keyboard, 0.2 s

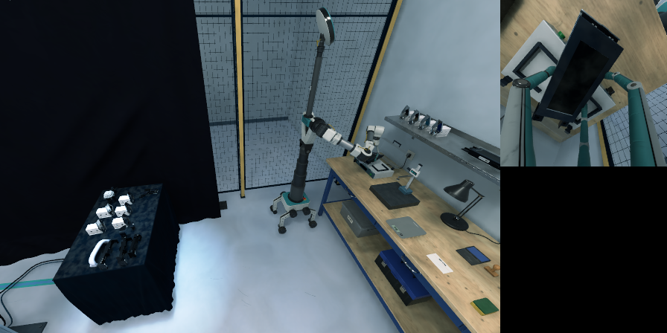R 1187 1144 1720, 3 100 2, -51 -1 86, 99, tips 0 -69 204, 41 26 207, -43 27 206. Base. Camera 2209, 0 59 80, 100 0 0

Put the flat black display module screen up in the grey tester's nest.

> d13 f7 q14 j4 x16
